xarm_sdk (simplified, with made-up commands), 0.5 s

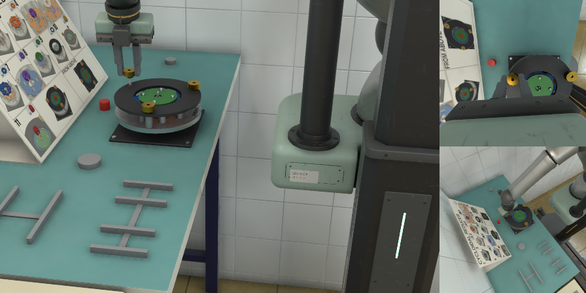R 162 539 110, 14 1 -99, 8 -100 0, 25. Camera -1028 182 614, 86 12 -49, 14 -99 1
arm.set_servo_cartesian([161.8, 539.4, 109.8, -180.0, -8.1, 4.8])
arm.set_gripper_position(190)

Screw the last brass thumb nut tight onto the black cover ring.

arm.set_servo_cartesian([162.3, 539.1, 106.2, -179.9, -8.1, 5.3])
arm.set_gripper_position(3)
